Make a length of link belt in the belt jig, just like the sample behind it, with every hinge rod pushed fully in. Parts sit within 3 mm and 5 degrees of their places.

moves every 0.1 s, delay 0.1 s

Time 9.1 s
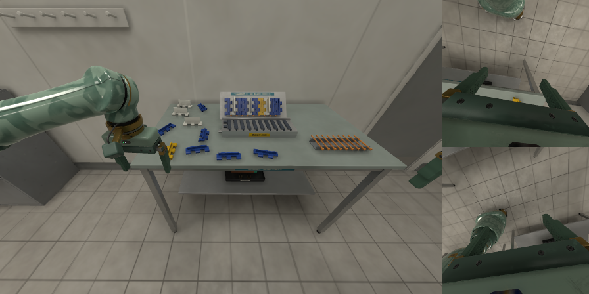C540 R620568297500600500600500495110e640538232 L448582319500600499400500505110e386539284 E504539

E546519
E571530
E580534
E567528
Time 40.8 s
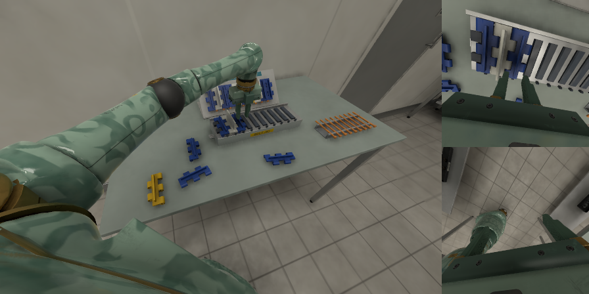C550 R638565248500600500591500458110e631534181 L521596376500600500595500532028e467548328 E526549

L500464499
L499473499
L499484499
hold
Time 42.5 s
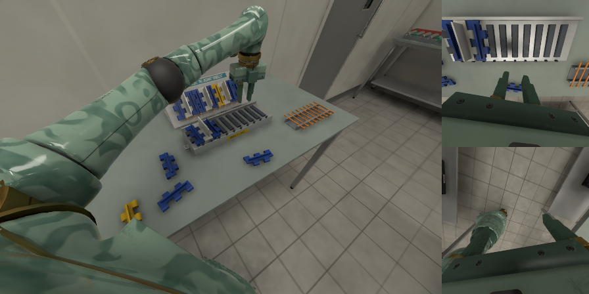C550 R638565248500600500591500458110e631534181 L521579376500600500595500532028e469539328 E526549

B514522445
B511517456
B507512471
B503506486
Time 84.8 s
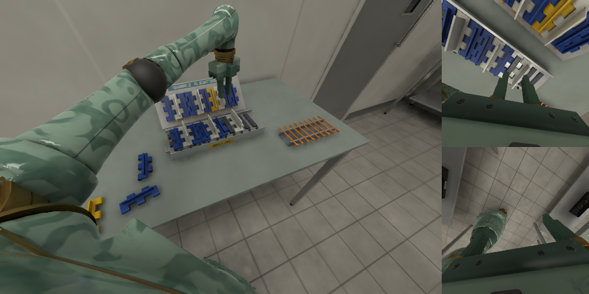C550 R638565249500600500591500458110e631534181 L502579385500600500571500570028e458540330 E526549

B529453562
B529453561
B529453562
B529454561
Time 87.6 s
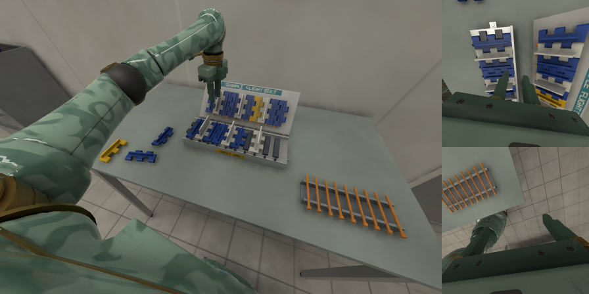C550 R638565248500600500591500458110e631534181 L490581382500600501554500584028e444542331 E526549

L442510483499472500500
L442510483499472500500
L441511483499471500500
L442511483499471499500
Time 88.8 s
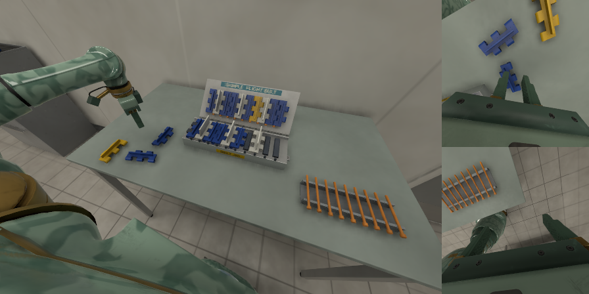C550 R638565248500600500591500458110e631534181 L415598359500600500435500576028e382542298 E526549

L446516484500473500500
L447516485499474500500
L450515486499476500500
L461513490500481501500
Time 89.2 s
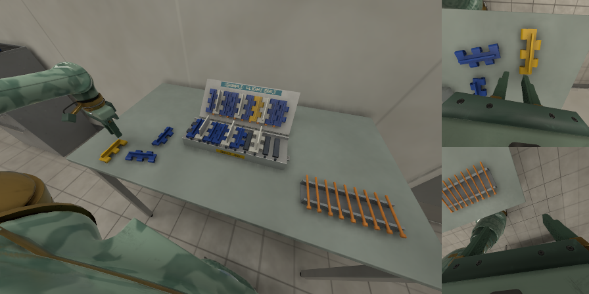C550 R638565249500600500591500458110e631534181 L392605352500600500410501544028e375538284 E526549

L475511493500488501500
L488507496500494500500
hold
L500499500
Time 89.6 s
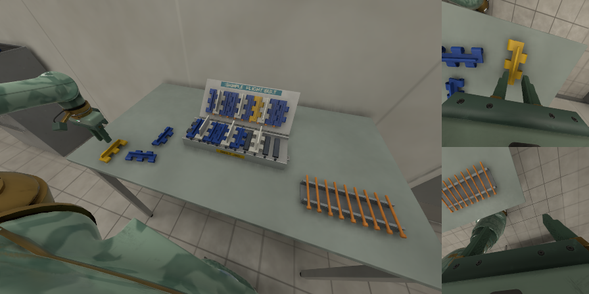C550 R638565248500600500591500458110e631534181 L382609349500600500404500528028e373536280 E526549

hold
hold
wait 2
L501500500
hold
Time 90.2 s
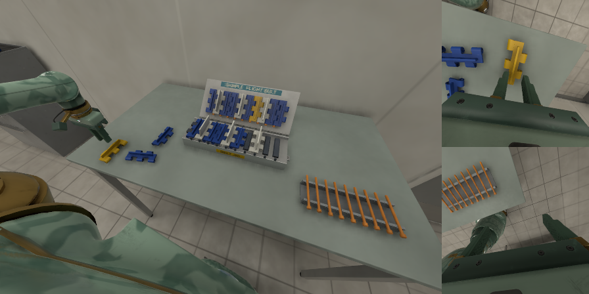C550 R638565249500600500591500458110e631534181 L382609349500600500404500529028e373536280 E526549

hold
hold
L500507497500499500500
L501514495
L501518495
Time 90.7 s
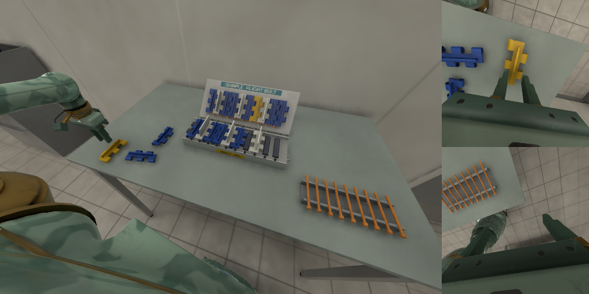C550 R638565249500600500591500458110e631534181 L383610349500600500404500528028e373536280 E526549

L501519496
L500517497
L500513499
L500508499
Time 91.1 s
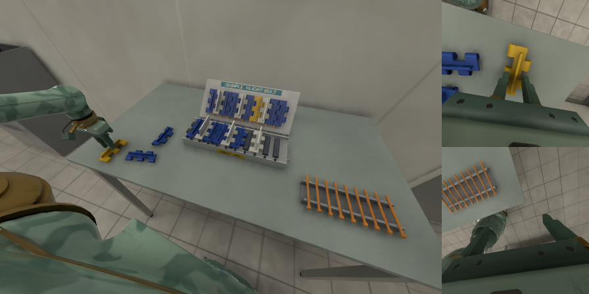C550 R638565249500600500591500458110e631534181 L383618347500600500404500528028e374537281 E526549

hold
L500499500
hold
L500499500500500500472
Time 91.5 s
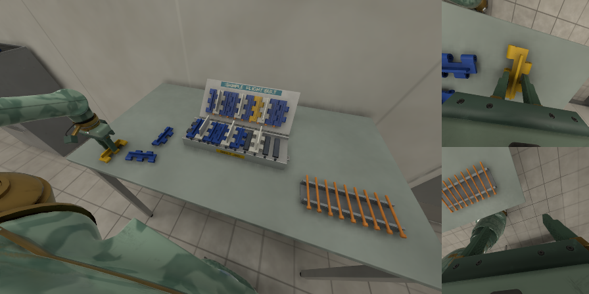C550 R638565249500600500591500458110e631534181 L383620347500600500404500528028e374537282 E526549

hold
hold
hold
hold
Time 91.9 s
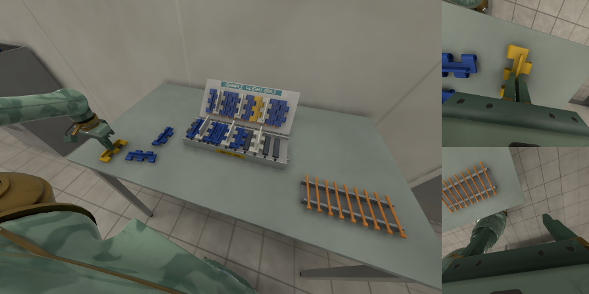C550 R638565249500600500591500458110e631534181 L383620347500600500404500528004e374537282 E526549

hold
L500488500e498501496
L501476500e497499492
L508465499500505500500e497497492
L519460500500513500500
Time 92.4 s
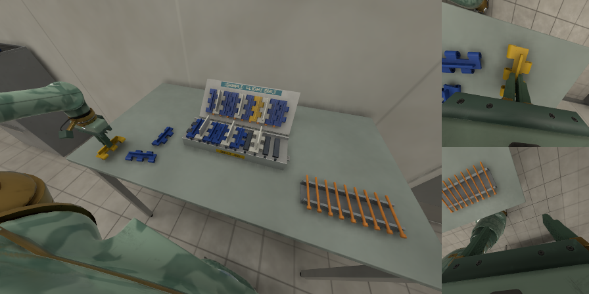C550 R638565249500600500591500458110e631534181 L384613347500600500404500529004e373537280 E526549

L535464501500522500500
L547472501500529500500
L553477502500534500500
L555480501499535500500
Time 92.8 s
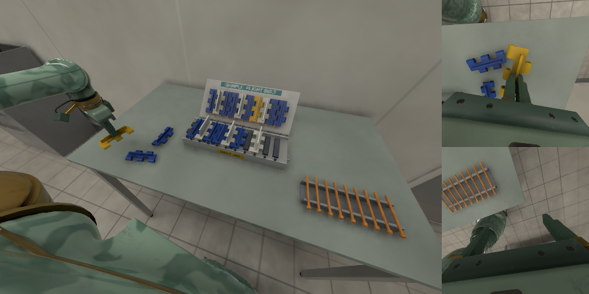C550 R638565249500600500591500458110e631534181 L400599348500600501421500561004e373536280 E526549

L556482501500535500500
L556483502500535500500
L556483502500535500500
L556484501500535500500
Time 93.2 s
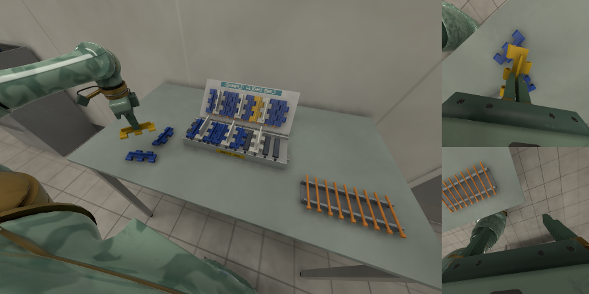C550 R638565249500600500591500458110e631534181 L425591350500600500464500593004e379540292 E526549

L556484501500535500500
L556485502500535500500
L557486502500536500500e536502535
L557489502500536500500
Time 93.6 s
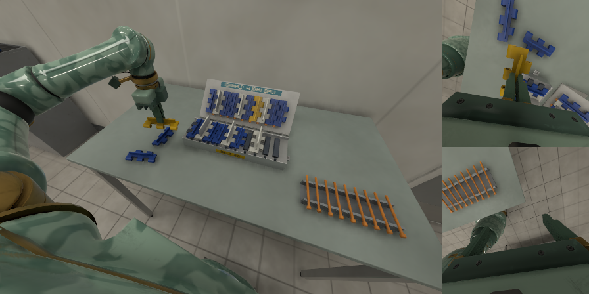C550 R638565249500600500591500458110e631534181 L450584351500600500518500598004e391544308 E526549

L557493502501535499500
L557497501501536499500
L557499501501536500500
L558501502500536500500
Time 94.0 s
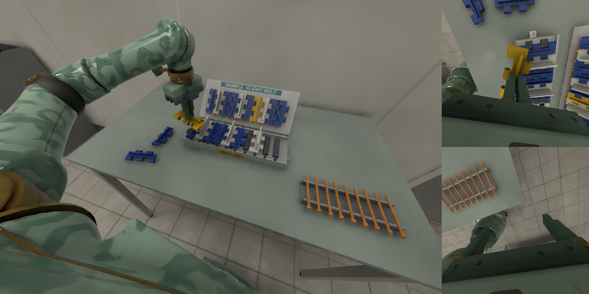C550 R638565249500600500591500458110e631534181 L475582352499600500567501574004e410545322 E526549

L559502502500536499500
L558503502501536499500
L557505502501536499500
L556509502501536499500
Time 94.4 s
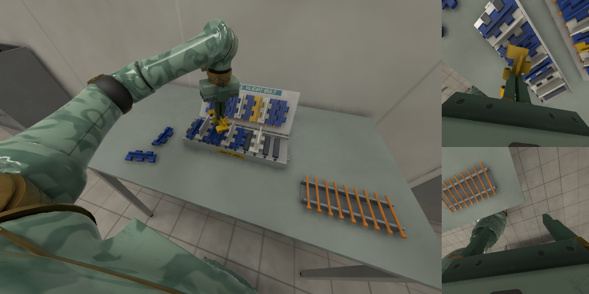C550 R638565249500600500591500458110e631534181 L501583354499600499596501527004e434548330 E526549

L555516502501534499500
L549524502501530499500
L536531501501523499500
L521534501501514499500
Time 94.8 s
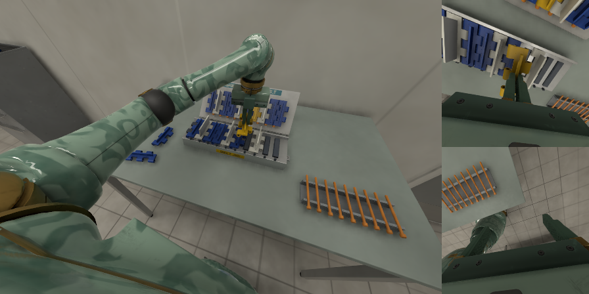C550 R638565249500600500591500458110e631534181 L524591355499600499598501478004e459556328 E526549

L509531501501506499500
L502526501
L499514501
L498505500
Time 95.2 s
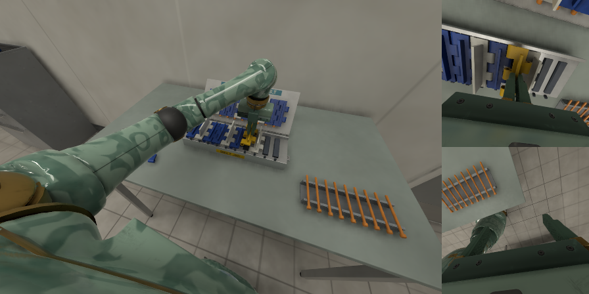C550 R638565249500600500591500458110e631534181 L528603355499600500595501469004e466566324 E526549

hold
hold
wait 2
L499499500
L498499501
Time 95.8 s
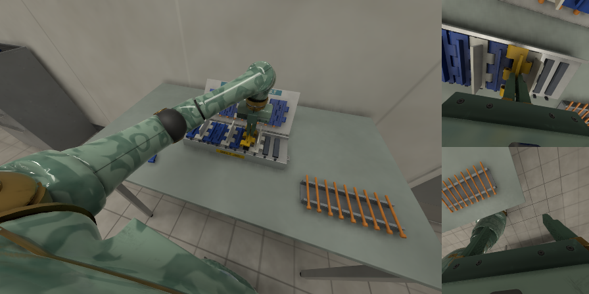C550 R638565249500600500591500458110e631534181 L528604355500600500595500469004e466567324 E526549

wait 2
L500499499
hold
L499501498
L499503496
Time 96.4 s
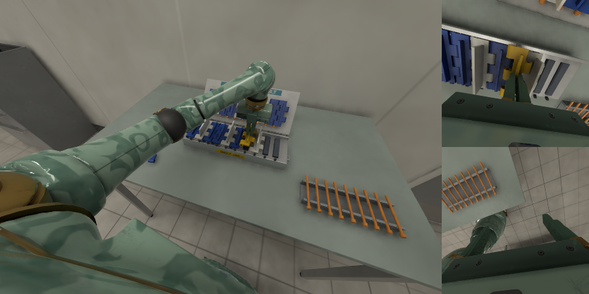C550 R638565249500600500591500458110e631534181 L527604355500600500595500469004e465567324 E526549

L499505496
L499506498
L499505499
hold
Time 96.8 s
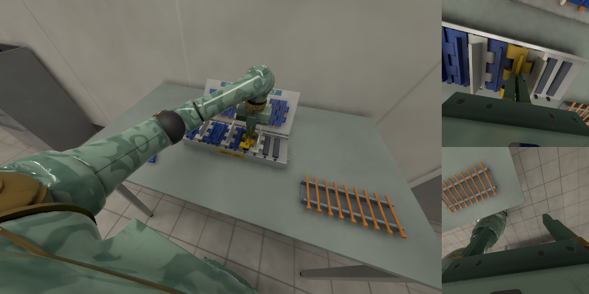C550 R638565249500600500591500458110e631534181 L527606354500600500595500469004e465568324 E526549

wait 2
L500499500
L500500500
L500505500
L500510500500501500500
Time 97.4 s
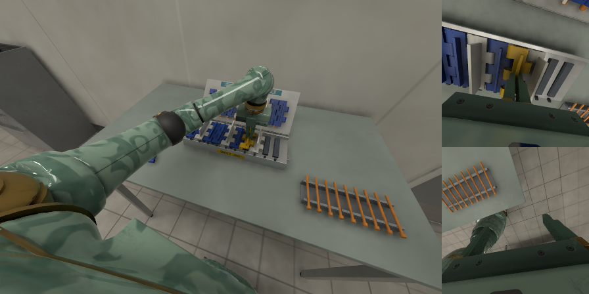C550 R638565249500600500591500458110e631534181 L527607354500600500595500469004e465569323 E526549

L500508500
hold
hold
L499501499500500499524
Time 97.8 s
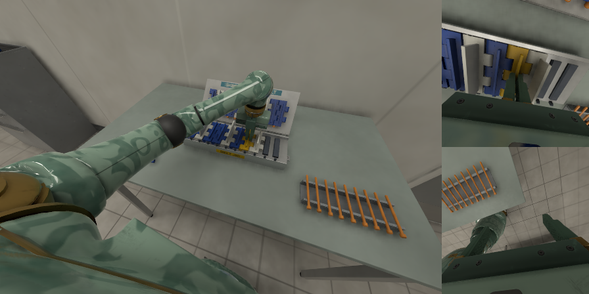C550 R638565249500600500591500458110e631534181 L527610354499600500595501469004e465570323 E526549

hold
L500500500
hold
hold
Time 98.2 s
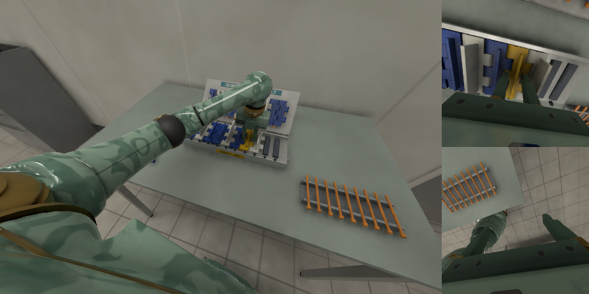C550 R638565249500600500591500458110e631534181 L527610354500600500595500469028e465571323 E526549

hold
L499488500
L498475500
L491465501
L482462502
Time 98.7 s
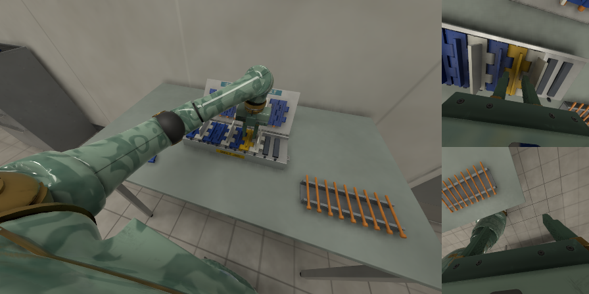C550 R638565249500600500591500458110e631534181 L527606354500600500595500469028e464568324 E526549

L464473506
L449486509500501501500e451487509
L441494510e445490505
L440496510
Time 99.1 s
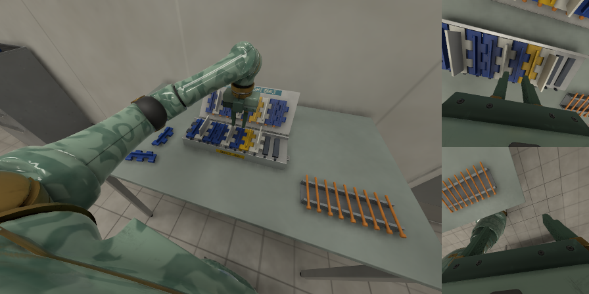C550 R638565249500600500591500458110e631534181 L513593357500600501595500468028e450560329 E526549

L441498510499501500500
L441499510
L440501511
L440504511
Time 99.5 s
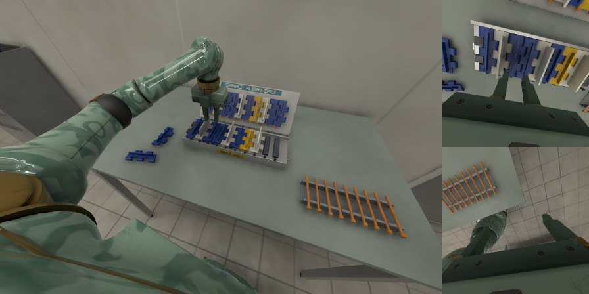C550 R638565249500600500591500458110e631534181 L490592360501600501594500467028e427558326 E526549

L442508510499501501500
L443513510
L444518510e469511480
L445522509
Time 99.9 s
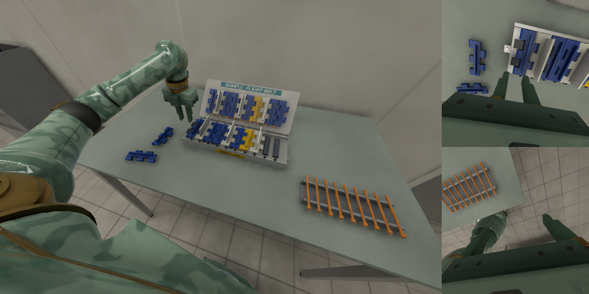C550 R638565249500600500591500458110e631534181 L461595365500600500594500466028e410560319 E526549

L448524509501501500500
L453522509
L464519506
L477515504500500501500
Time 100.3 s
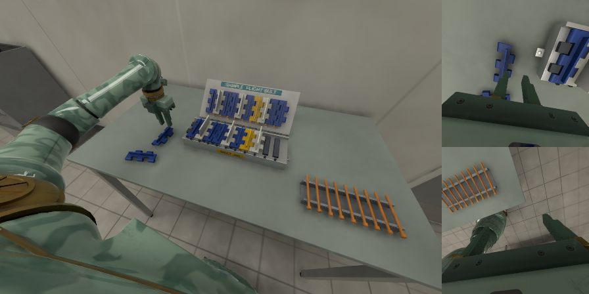C550 R638565249500600500591500458110e631534181 L439605369501600500594499465028e399564310 E526549

L488508502
L496502500
hold
hold
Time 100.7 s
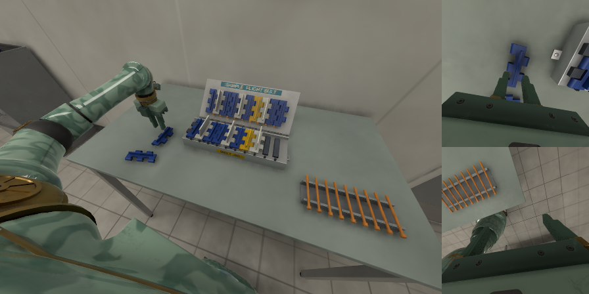C550 R638565248500600500591500458110e631534181 L432609370500600500594500465028e396564308 E526549

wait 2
L501500499
L502500499
hold
L500499500
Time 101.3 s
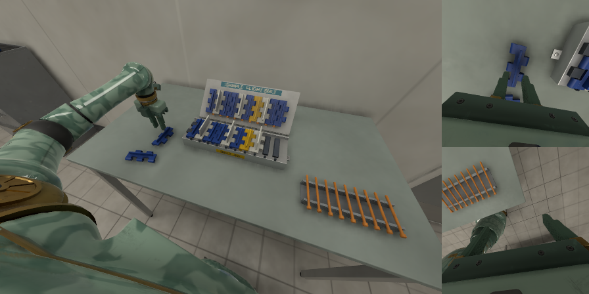C550 R638565249500600500591500458110e631534181 L433609369500600500594500465028e396565308 E526549

hold
hold
L500507499
L500514499
L500518499
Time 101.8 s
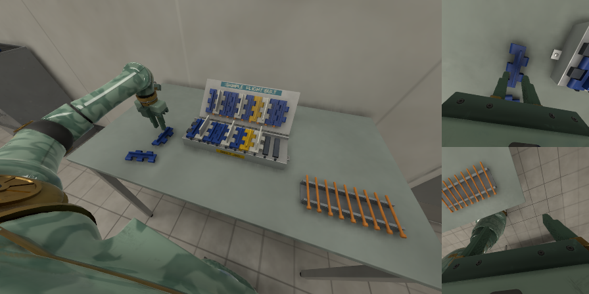C550 R638565249500600500591500458110e631534181 L433610369500600500594500465028e396565308 E526549

L500519499
L500516499
L500513500
L500507500
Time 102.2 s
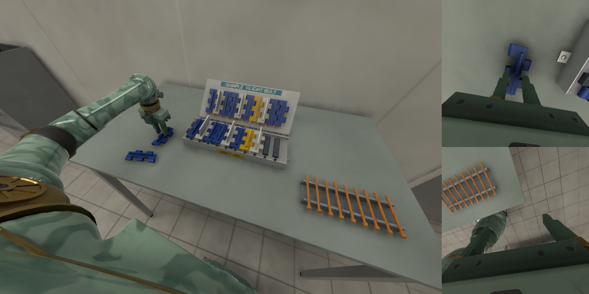C550 R638565248500600500591500458110e631534181 L433618369500600500594500465028e397568307 E526549

hold
hold
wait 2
L500500500500500500472
hold
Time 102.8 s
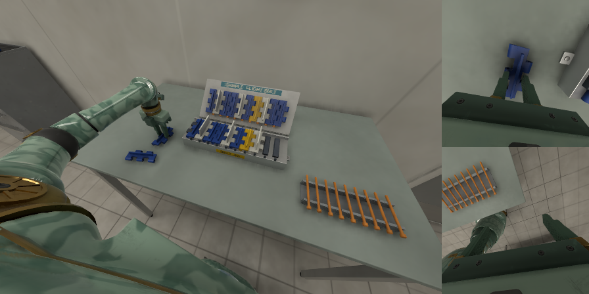C550 R638565249500600500591500458110e631534181 L433620369500600500594500465028e397569306 E526549

hold
hold
hold
hold
L500488499
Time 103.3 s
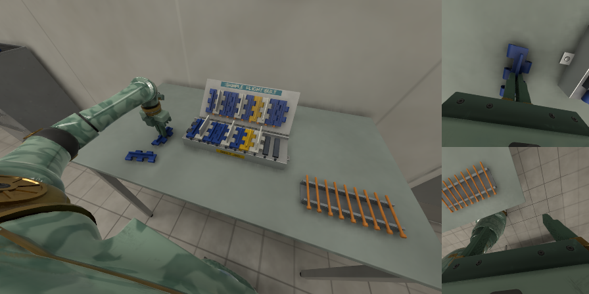C550 R638565249500600500591500458110e631534181 L433620369500600500594500465004e398569306 E526549

L501475499
L506462498
L513455497
L523454495
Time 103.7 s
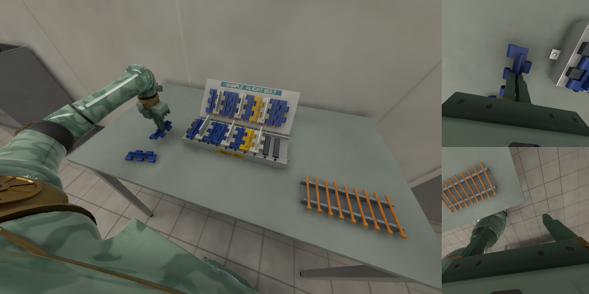C550 R638565249500600500591500458110e631534181 L435608369500600500594500465004e397565308 E526549

L533456492
L541458491
L545462490
L550472489499499500500
